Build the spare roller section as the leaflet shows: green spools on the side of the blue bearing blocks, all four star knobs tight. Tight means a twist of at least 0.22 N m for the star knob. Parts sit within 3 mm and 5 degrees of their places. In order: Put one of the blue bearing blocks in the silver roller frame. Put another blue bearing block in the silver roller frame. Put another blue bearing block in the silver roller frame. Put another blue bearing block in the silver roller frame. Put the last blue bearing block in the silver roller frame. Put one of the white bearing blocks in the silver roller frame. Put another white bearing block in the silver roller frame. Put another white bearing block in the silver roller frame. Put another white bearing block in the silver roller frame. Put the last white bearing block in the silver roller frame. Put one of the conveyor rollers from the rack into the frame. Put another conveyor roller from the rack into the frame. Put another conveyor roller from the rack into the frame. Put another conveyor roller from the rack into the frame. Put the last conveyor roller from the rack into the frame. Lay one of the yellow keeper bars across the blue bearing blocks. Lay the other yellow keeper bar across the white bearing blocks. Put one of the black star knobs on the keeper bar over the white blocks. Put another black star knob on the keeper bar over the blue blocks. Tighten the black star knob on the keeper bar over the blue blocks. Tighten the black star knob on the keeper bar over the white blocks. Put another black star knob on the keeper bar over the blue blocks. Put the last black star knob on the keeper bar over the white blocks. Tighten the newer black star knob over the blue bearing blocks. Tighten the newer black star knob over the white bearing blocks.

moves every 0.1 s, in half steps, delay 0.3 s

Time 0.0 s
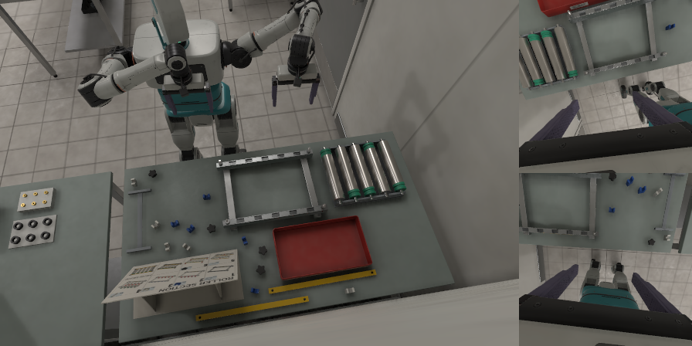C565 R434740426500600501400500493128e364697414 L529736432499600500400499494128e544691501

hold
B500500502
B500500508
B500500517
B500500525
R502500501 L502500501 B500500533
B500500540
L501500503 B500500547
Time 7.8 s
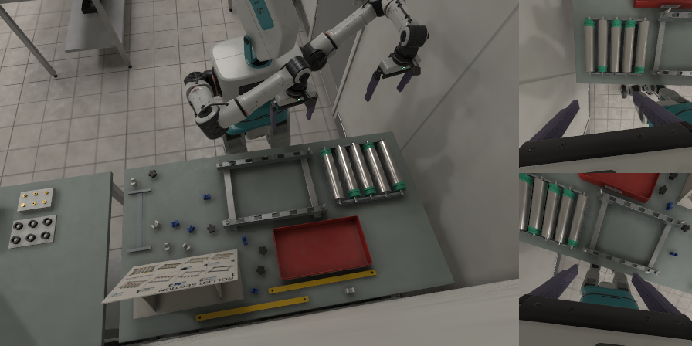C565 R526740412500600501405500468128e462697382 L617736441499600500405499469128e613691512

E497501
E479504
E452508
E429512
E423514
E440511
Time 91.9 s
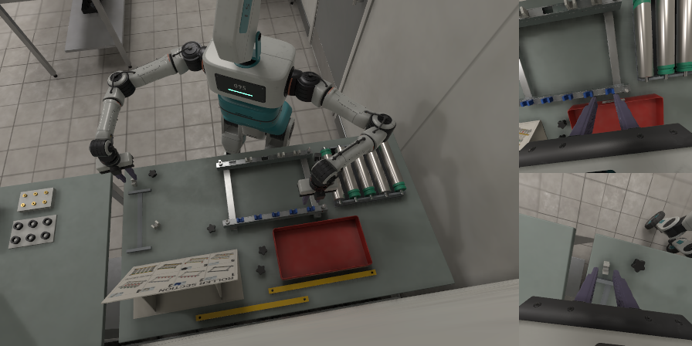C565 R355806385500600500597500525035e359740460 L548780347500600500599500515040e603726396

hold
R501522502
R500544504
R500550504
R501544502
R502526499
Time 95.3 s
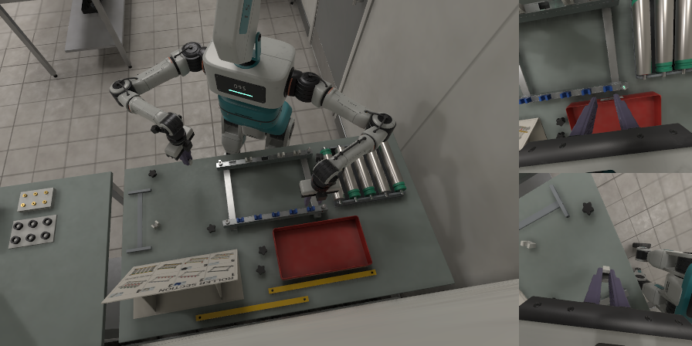C565 R428788398500600500535500594015e369735441 L548780346501600500599499515040e603727396

R615506523501456497500e574498436
R607512517502458499500
R577534512500468500500
R545556506499480498500
R522558502
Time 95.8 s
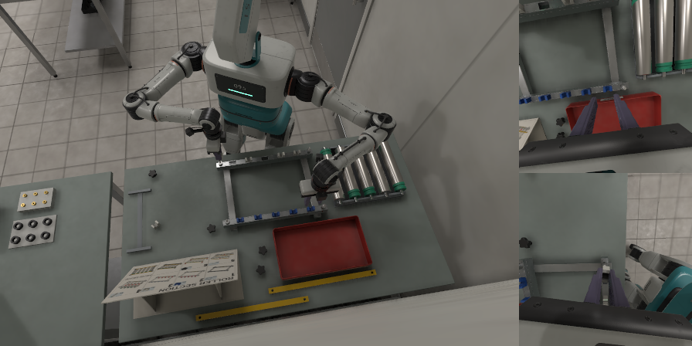C565 R457788403500600500498500600015e384731426 L548780346501600500599499515040e603727396

R509548501499498498500
R504526500
R500508500
hold
hold
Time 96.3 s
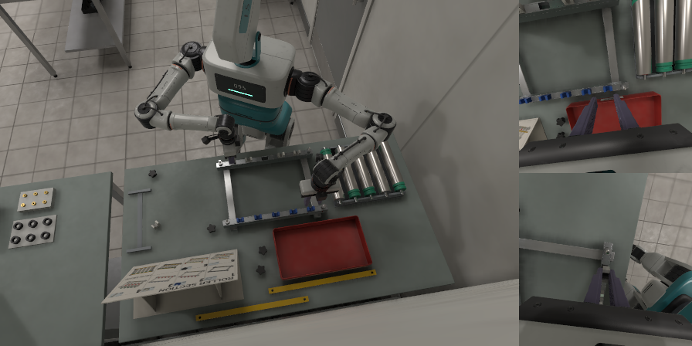C565 R466801405500600500484500599015e393737420 L548780346500600500599500515040e603726396

hold
R501502497
R500506496
R499510498
R499512498
R499512498
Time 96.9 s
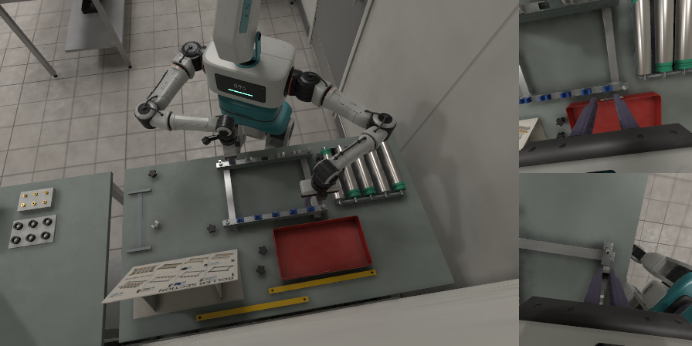C565 R466801404500600500485500599015e393738420 L548780346500600500599500515040e603726396

R500512500
R500510500
R501510502
R501508502
hold
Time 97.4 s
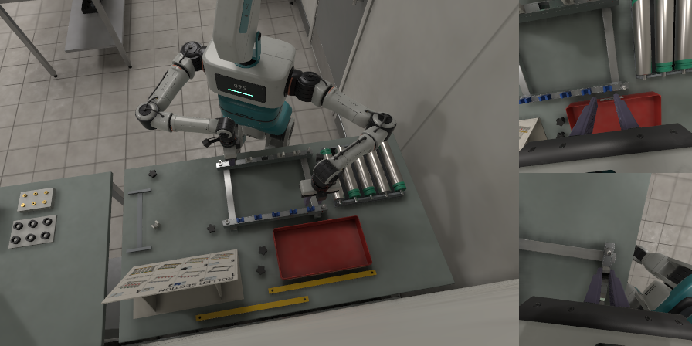C565 R466804404500600500485500599015e393740420 L548780346500600500599500515040e603726396

hold
R500500500
hold
hold
hold
R500500500500500500515
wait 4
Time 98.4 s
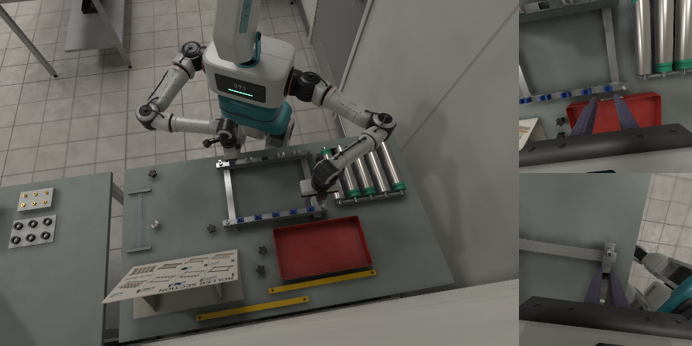C565 R466805404500600500485500599015e393740420 L548780346500600500599500515040e603726396

hold
R500492500
R502470499
R502450499
R500442500
R501452502
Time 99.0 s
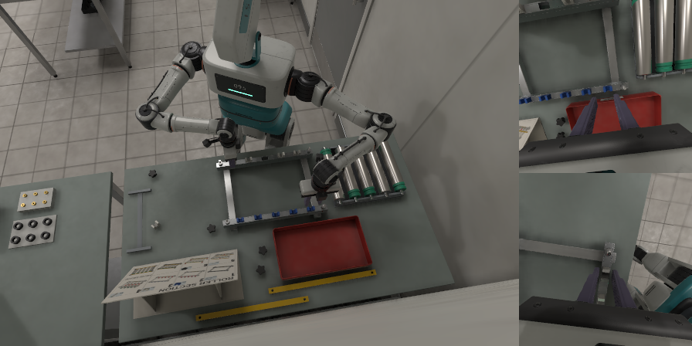C565 R467802404500600500485500599030e393739420 L548780346500600500599500515040e603726396

R501474502
R500494500
hold
hold
hold
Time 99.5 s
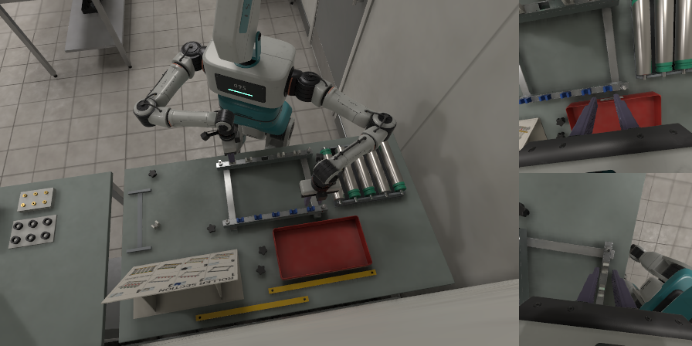C565 R467793404500600500484500599030e394734420 L548780346500600500599500515040e603726396

hold
B500500505
B500500516
B500500530
L503500501 B500500543
L503500501 B500500553
R502500499 L502500501 B500500562
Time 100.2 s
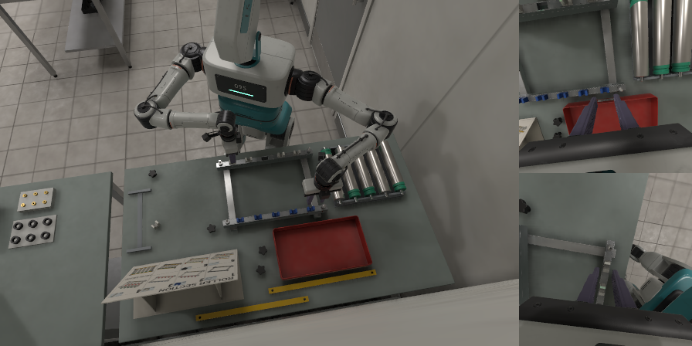C565 R470793403500600500480500598030e396734415 L554780349501600500598499519040e607726401

B500500569
B500500573
B500500574
L500500502 B500500573
B500500570
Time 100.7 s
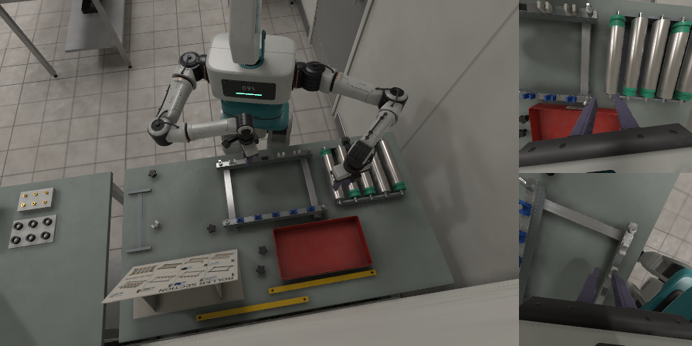C565 R487793400500600500460500592030e410734399 L580780365500600500592500540040e619727424

L500500500 B500500564
B500500556
B500500546
B500500534
L498500498 B500500520
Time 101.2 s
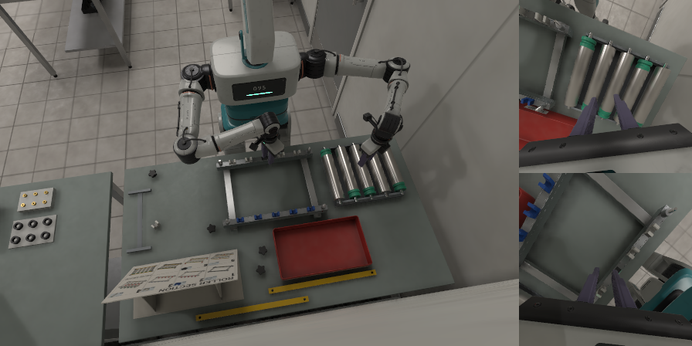C565 R509793402500600500436500577030e439734378 L608780395500600500577500564040e630727466

B500500508
R498500500 L499500498
hold
L500500500
hold
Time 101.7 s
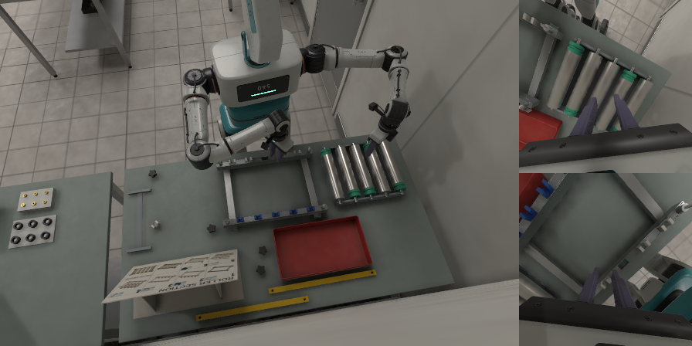C565 R514793403500600500430500572030e446734374 L614780403500600500572500569040e630727475

hold
R475502485500516500500
R448504470500536500500
R420506459500554500500
R401508452500566500500
R394508446500572500500
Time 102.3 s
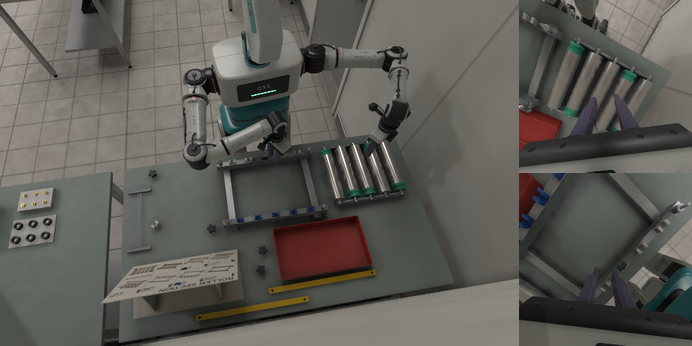C565 R509793400500600500440500580030e439734374 L614780403500600500572500569040e630727475

R392506445502572500505
R392504445502574500500
R394504446500574502500
R394506448500574502500
R392506445500574502503
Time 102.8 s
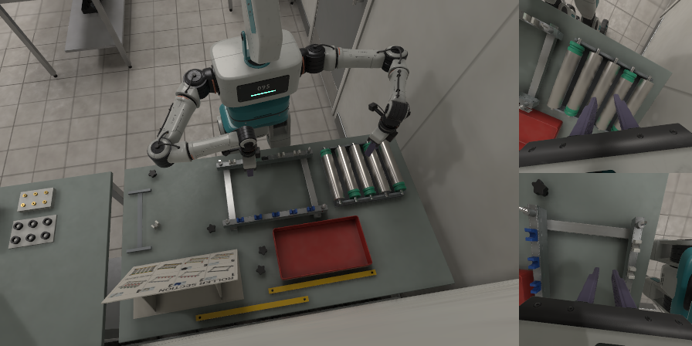C565 R481795385501600501503499600030e405736380 L614780403500600500572500569040e630727475

R391506443500572502500
R391506443500572502500
R389508442500574502500
R389506442500574502500
R390506445500572500500
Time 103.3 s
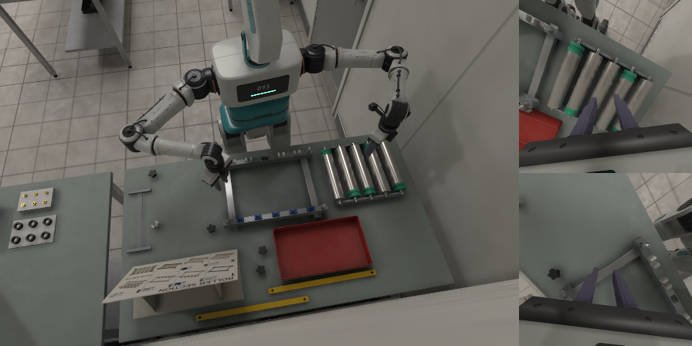C565 R451797370501600500567499574033e381736397 L614780403500600500572500569040e630727475

R390506447500572500500
R388506446500574502505
R388506444500574502500
R391506443500574502500e490492514
R393504443498572501500e497494505
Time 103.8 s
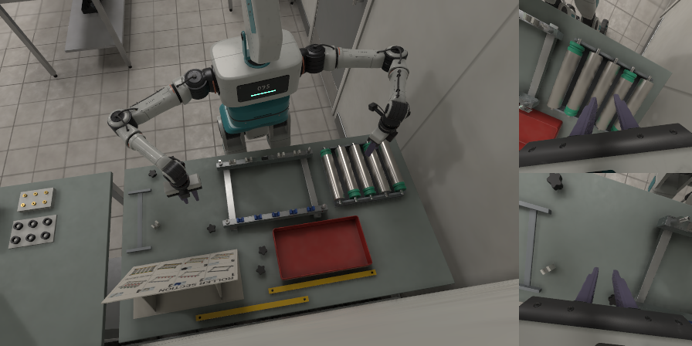C565 R421798354501600500599499513033e371734410 L614780403500600500572500569040e630727475

R397506444497572503500e501498496
R403512450499568504500e507502489
R431526462500548502500
R462540478500526502500
R488530491498510501503
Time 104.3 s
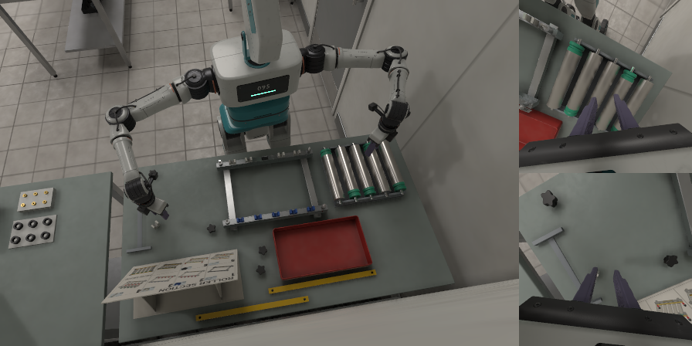C565 R394800340501600500588499452038e370734412 L614780403500600500572500569040e630727475

R499510496
hold
hold
R502500500500498500495
hold
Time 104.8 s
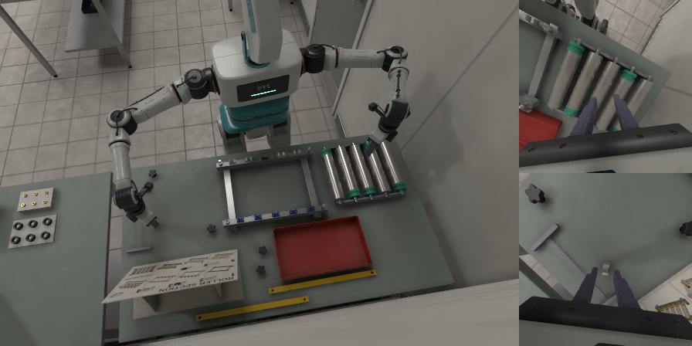C565 R387806336500600499577499436041e371735410 L614780403500600500572500569040e630726475

R500500500
R500500500500500500505
hold
R500502500
R500520500
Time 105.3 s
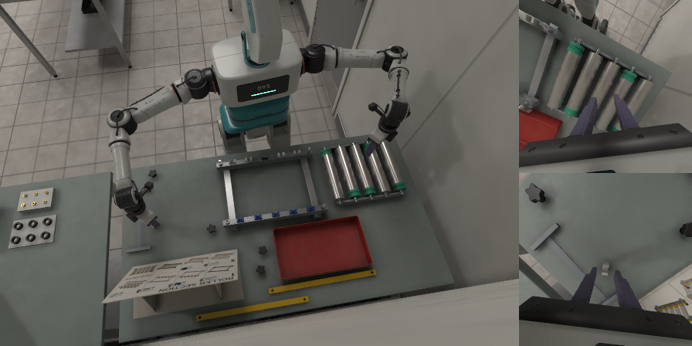C565 R387806336500600499578499437036e371735410 L614780403500600500572500569040e630726475

R498540500
R498546500
R500540498
R502524499
R500508500
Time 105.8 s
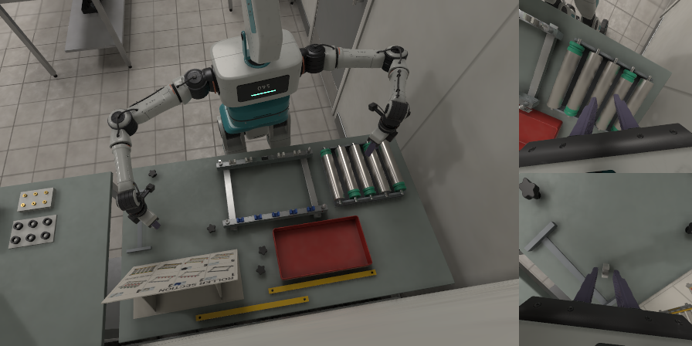C565 R386813336500600500578500437036e371736410 L614780403500600500572500569040e630726475

hold
R500500500500500500464
hold
hold
hold
hold
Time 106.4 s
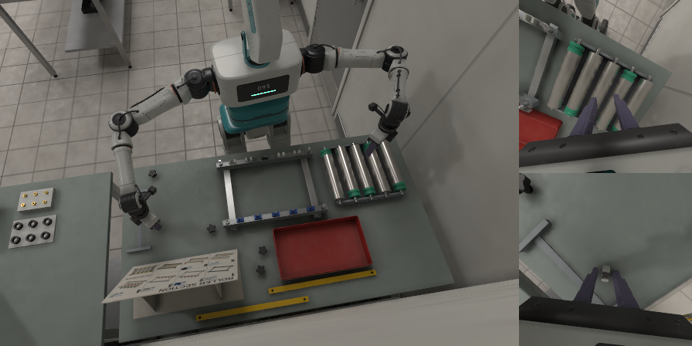C565 R387816336500600499578499437036e372737409 L614780403500600500572500569040e630726475

hold
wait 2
R501472502
R507444506500496500500
R525420517500484500500
R544412528502468500500
